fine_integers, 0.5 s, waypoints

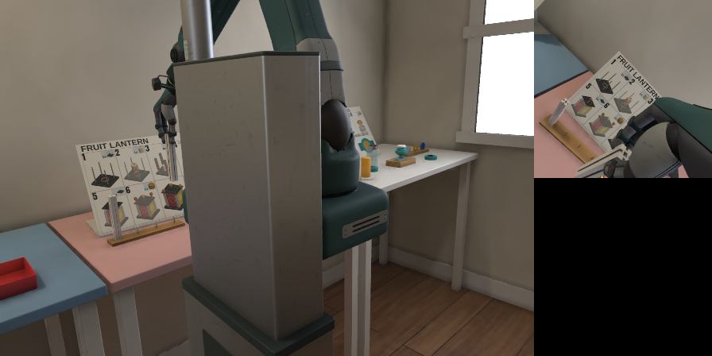R 19 524 295, 0 0 -100, -5 100 0, 15, tips 15 29 124, 21 58 126, 4 59 125. Base. Camera -431 -488 437, 59 77 -24, 78 -62 -4
1859,52359,29527,-808,31381,24,1477,1509,2904,12442,2146,5818,12570,424,5944,12535,0,0,0

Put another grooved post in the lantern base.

1892,52358,29546,-833,31411,24,25,1543,3395,12333,2115,5373,12462,429,5816,12483,13885,239,296
